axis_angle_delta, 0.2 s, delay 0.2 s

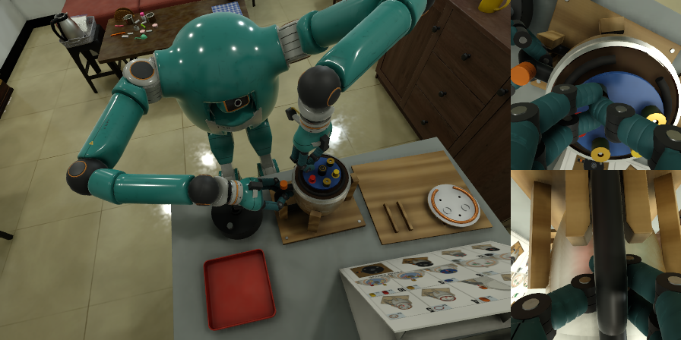R 485 98 130, 1 84 -54, -100 1 0, 0, tips 0 8 140, 12 3 143, -12 1 143. L 458 162 231, 0 0 -100, -36 93 0, 0, tips 0 4 143, 12 -3 145, -12 -2 145. Base. Camera 798 19 784, -54 1 -84, 19 97 -11

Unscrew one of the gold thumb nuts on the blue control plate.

right position: 0.1 -0.3 0.1; thumb: 0.0 2.6 -2.4; index: 0.0 -2.0 -1.2; middle: 0.0 -2.1 -1.3
left position: -0.1 0.1 0.6; rotation: 0.08 0.19 0.98 3.4; gripper: 0.0; thumb: 0.0 -0.7 -0.3; index: 0.0 0.5 -0.2; middle: 0.0 0.7 -0.2
base: 0.0 0.0 0.0
